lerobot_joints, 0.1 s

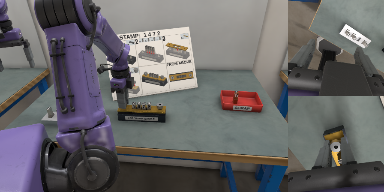R joints 158 -1 -20 108 28 -61 111, 463 -362 67, 0 1 -100, 87 -50 0, 24. L joints 138 -14 33 41 29 -120 72, 557 -6 249, 0 0 -100, 0 -100 0, 94. Torso joints 633. Camera -242 -290 519, 84 -19 -52, -25 -97 -5
{"right_j1.pos": 158.3, "right_j2.pos": -1.2, "right_j3.pos": -20.2, "right_j4.pos": 107.9, "right_j5.pos": 28.3, "right_j6.pos": -61.5, "right_j7.pos": 110.8, "right_grip.pos": 25, "left_j1.pos": 138.2, "left_j2.pos": -13.8, "left_j3.pos": 32.6, "left_j4.pos": 40.6, "left_j5.pos": 28.5, "left_j6.pos": -119.7, "left_j7.pos": 72.4, "left_grip.pos": 100, "t1.pos": 632.7}

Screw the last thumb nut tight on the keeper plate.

{"right_j1.pos": 156.5, "right_j2.pos": -6.9, "right_j3.pos": -23.7, "right_j4.pos": 108.4, "right_j5.pos": 36.8, "right_j6.pos": -62.6, "right_j7.pos": 131.5, "right_grip.pos": 22, "left_j1.pos": 138.4, "left_j2.pos": -13.7, "left_j3.pos": 32.6, "left_j4.pos": 41.0, "left_j5.pos": 28.4, "left_j6.pos": -119.4, "left_j7.pos": 72.2, "left_grip.pos": 100, "t1.pos": 632.8}
